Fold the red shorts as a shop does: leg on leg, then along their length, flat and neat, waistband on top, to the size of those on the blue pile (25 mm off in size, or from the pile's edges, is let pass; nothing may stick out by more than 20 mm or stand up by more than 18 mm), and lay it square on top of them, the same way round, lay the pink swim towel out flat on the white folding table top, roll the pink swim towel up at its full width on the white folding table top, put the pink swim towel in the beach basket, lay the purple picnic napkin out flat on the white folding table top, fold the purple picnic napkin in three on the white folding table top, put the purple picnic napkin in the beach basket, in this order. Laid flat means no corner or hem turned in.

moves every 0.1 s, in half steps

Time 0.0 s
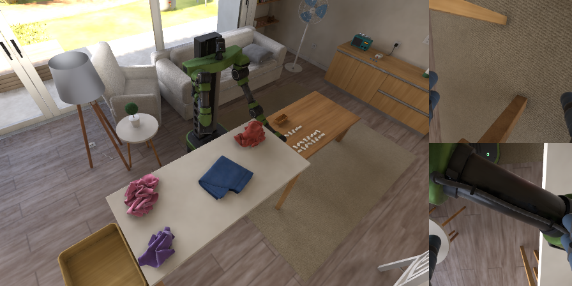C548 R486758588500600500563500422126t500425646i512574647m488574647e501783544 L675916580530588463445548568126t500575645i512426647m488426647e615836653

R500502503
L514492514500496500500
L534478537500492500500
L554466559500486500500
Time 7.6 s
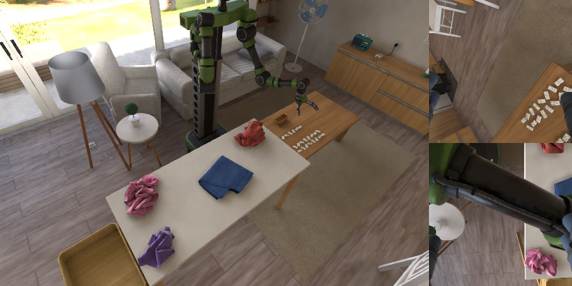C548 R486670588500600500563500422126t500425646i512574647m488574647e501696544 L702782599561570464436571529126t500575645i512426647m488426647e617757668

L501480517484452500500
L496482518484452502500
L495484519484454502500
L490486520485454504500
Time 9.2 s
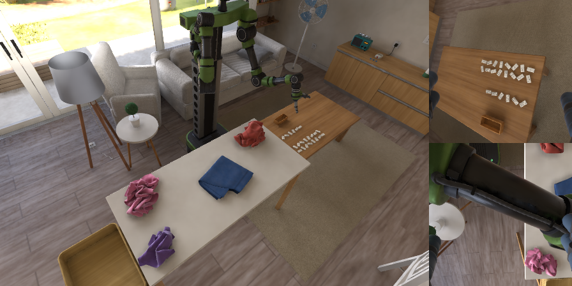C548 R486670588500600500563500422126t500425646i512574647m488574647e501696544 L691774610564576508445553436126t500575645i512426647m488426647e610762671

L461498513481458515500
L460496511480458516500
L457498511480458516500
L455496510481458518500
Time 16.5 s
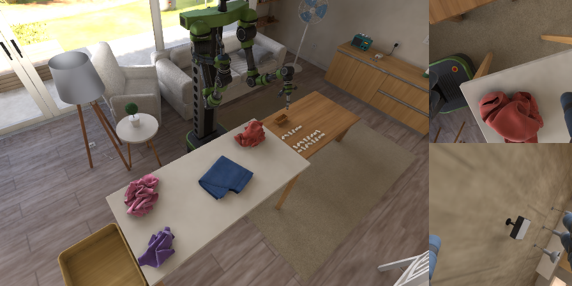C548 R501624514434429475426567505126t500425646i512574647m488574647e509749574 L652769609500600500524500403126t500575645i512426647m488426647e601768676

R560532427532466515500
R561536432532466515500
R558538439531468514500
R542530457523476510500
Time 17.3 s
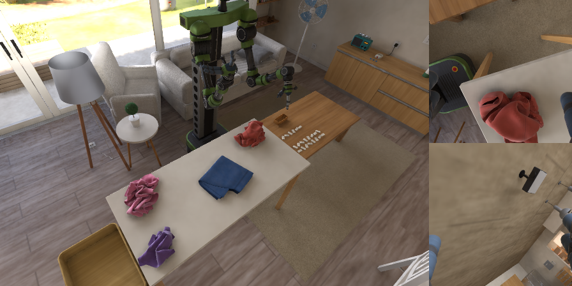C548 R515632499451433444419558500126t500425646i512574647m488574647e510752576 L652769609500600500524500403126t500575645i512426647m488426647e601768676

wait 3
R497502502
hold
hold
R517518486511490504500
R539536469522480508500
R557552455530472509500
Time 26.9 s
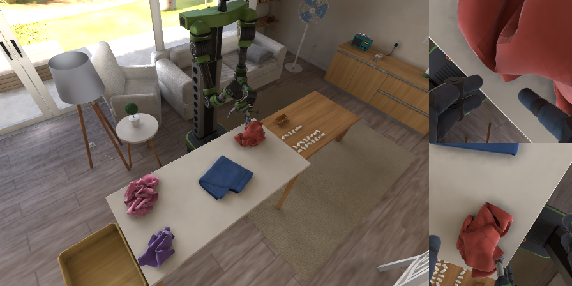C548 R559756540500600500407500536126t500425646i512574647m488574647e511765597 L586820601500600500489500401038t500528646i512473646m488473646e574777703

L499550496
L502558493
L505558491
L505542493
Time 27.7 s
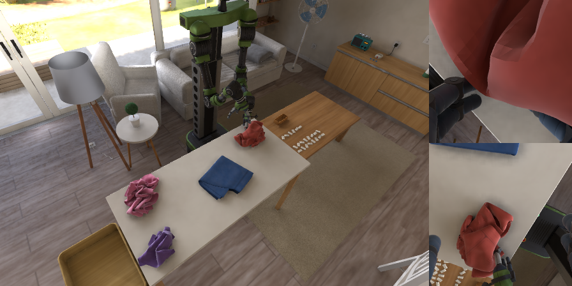C548 R559756540500600500407500536126t500425646i512574647m488574647e511765597 L586831599500600500498500400040t500529645i512472646m488472646e574777703

L498510501
L498518501
hold
hold
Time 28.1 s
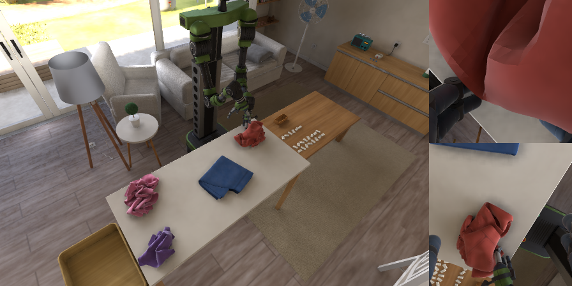C548 R559756540500600500407500536126t500425646i512574647m488574647e511765597 L586833599500600499498499400039t500528645i512472646m488472646e574777702

hold
L500506503
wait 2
L500510503t500501501
L500514503
L500516503t500502501
hold
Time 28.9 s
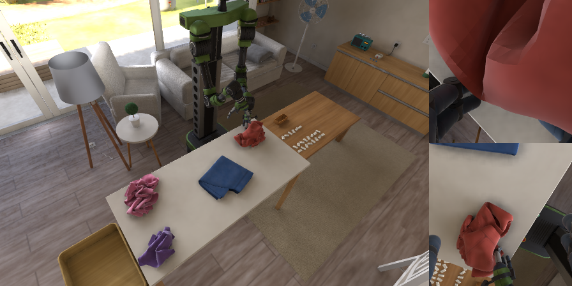C548 R558756540500600500407500536126t500425646i512574647m488574647e511765597 L586833599500600499498499400039t500528645i512472646m488472646e574777702

Lt500503501
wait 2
L500510503t500496500i500504500m500504500
L500506503
Lt500496500
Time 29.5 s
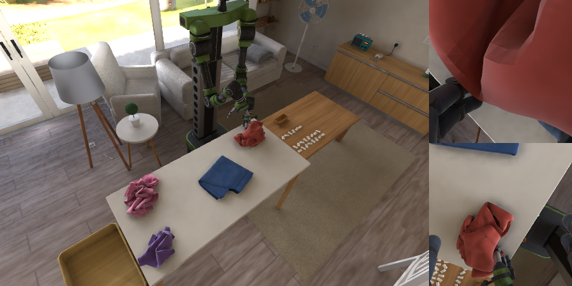C548 R559756540500600500407500536126t500425646i512574647m488574647e511765597 L586833598500600499498499400035t500526645i512474646m488473646e574777702

L499506506t500496500i500504500m500504500
Lt500496500i500504500m500504500
Lt500496500i500504500m500504500
Lt500496500i500504500m500504500
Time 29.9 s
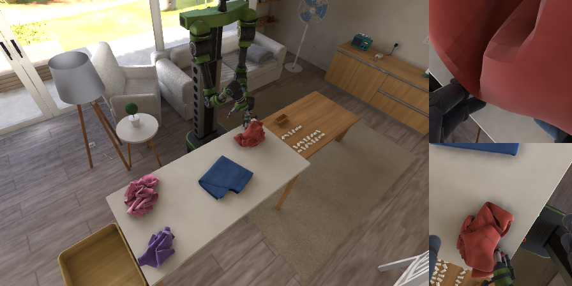C548 R559756540500600500407500536126t500425646i512574647m488574647e511765597 L586833599500600499498499400027t500522645i512478646m488478646e574777702

Lt500496500i500504500m500504500
Lt500496500i500504500m500504500
Li500504500m500504500
Lt500496500i500504500m500504500
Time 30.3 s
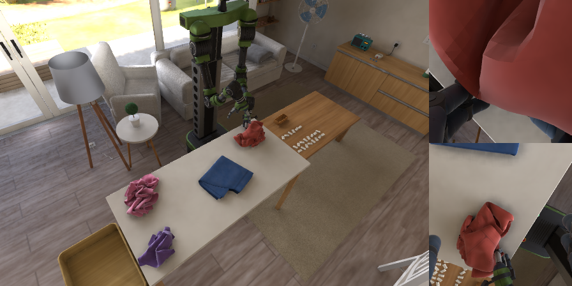C548 R559756540500600500407500536126t500425646i512574647m488574647e511765597 L586833599500600499498499400017t500518645i512483646m488483646e574777702

Li500504500m500504500
Lt500497500i500504500m500504500
Lt500497500i500504500m500504500
Lt500497501i500504500m500504500
L498502504t500497501i500505500m500504500
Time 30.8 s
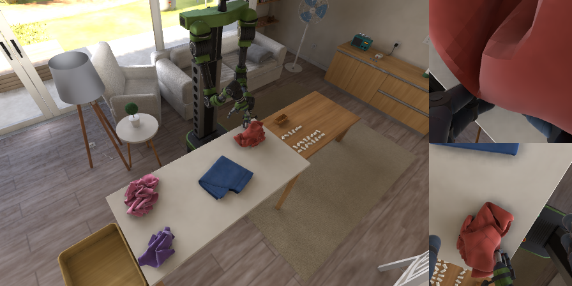C548 R559756540500600500407500536126t500425646i512574647m488574647e511765597 L586833599500600499498499400008t500514645i512488647m488488646e574777702

L495486507t500497501i500505500m500504500
L492468509t500496500i500505500m500504500
L492450506500504500500t500495500i500505500m500504500
L495440507500508500500t500495500i500505500m500504500
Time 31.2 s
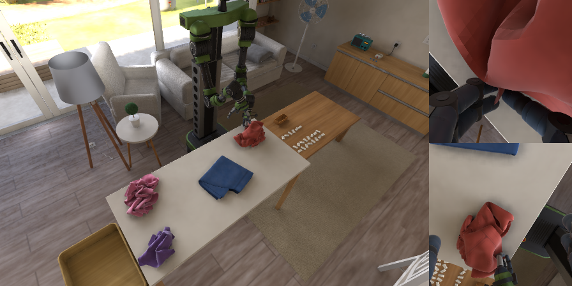C548 R559756540500600500407500536126t500425646i512574647m488574647e511765597 L585828599500600499497499400000t500509646i512493647m488493646e574777703

L495436507500510500500t500495500i500506500m500504500
L495434507500512500500t500494499i500506499m500504500
L495432507500512500500t500494499i500507499m500505500
L497432505500512500500t500495499m500505500
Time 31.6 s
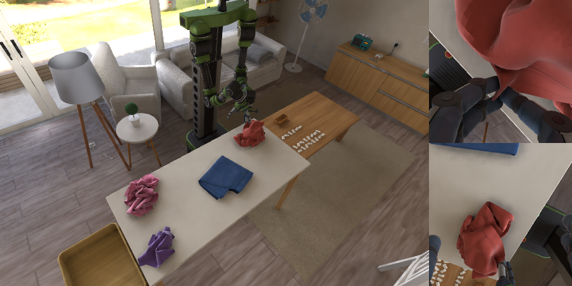C548 R559756540500600500407500536126t500425646i512574647m488574647e511765597 L584817600500600499491499400000t500507647i512494649m488497647e574777703

L495434507500512500500t500489495i500511495m500507497
L495434507500512500500t500477487i500521489m500515491
L496434508500512500500t500467477i500529482m500523485
L496438508500512500500t500467477i500530482m500523486
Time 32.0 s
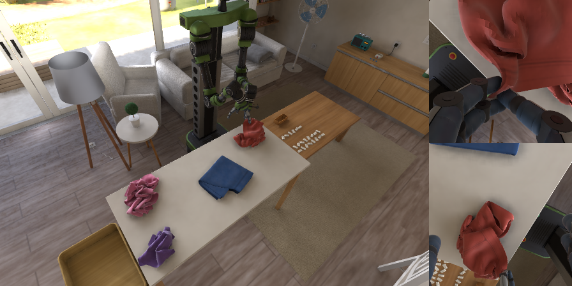C548 R559756540500600500407500536126t500425646i512574647m488574647e511765597 L583806601500600499484499401000t500504645i512495648m488502644e574777701

L497458505m500521487
L498478504
hold
hold
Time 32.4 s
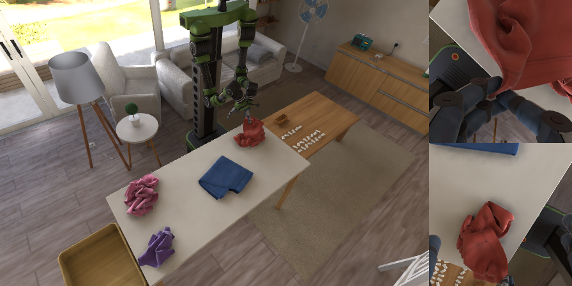C548 R559756540500600500407500536126t500425646i512574647m488574647e511765597 L583802602500600499481499402000t500504645i512495648m488503644e574777700

hold
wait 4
R498502497501496494500 L505472493496506501500
R497504492501490489500 L512442483490510503500
R494504487502486486500 L517416476487514506500
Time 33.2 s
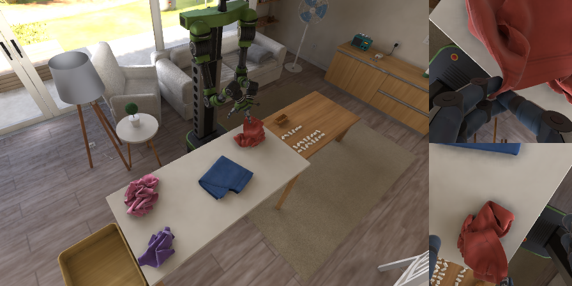C548 R559756540502600500406502534126t500425646i512574647m488574647e510765597 L584798600499600497479497402000t500504645i512495648m488503644e575776698

R495504484500486484500 L520408474487514506500
R495502484502486483500 L520408474485516504500
R495502484501486482500 L520408474485516504500
R494500487501486482500 L519410475485516504500
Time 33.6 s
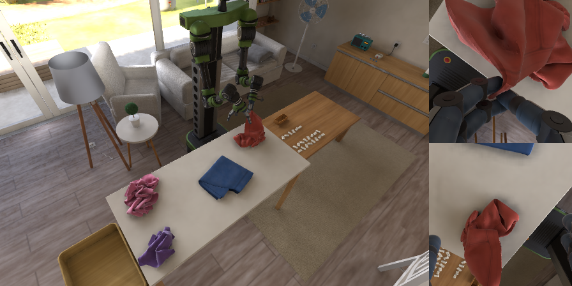C548 R558757537511599502404510527126t500425646i512574647m488574647e507765596 L587783596496599489471489405000t500504645i512495648m488503644e577775691

R493498485500488480500 L519408475485516504500
R493498488500488480500 L519408475485516504500
R492496486500488480500 L519408472485516504500
R493494488500488480500 L519410472487516506500
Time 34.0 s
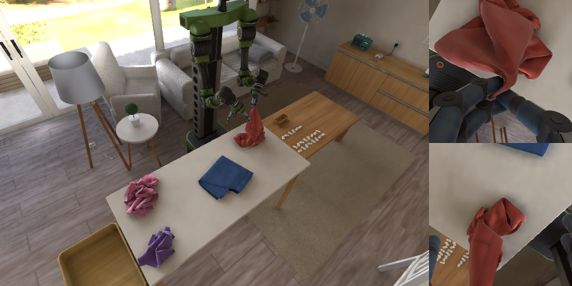C548 R557756534522598503404521520126t500425646i512574647m488574647e504766595 L590768591492598482463480409000t500504645i512495648m488503644e581773681

R492492486498490478500 L520408474487514506500
R490492487498490478500 L521406475485514507500
R490490487498490478500 L521404478483510508500
R489488489498492478500 L521404478483510508500
